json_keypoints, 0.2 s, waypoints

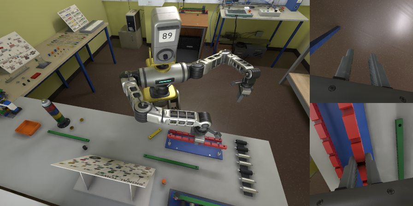R 433 114 896, 0 0 -100, 91 -41 0, 16. L 200 499 927, 0 0 -100, -90 43 0, 29. Base. Camera 779 -160 1665, -66 9 -74, 18 98 -4
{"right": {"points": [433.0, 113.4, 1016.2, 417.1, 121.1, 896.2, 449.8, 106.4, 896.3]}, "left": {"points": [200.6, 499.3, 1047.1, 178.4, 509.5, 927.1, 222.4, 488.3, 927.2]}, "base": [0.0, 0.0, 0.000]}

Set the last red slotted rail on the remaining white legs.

{"right": {"points": [434.4, 112.9, 1008.2, 425.7, 117.3, 888.2, 443.9, 109.1, 888.3]}, "left": {"points": [200.4, 499.4, 1047.2, 178.3, 509.6, 927.2, 222.3, 488.4, 927.2]}, "base": [-0.1, 0.0, 0.000]}
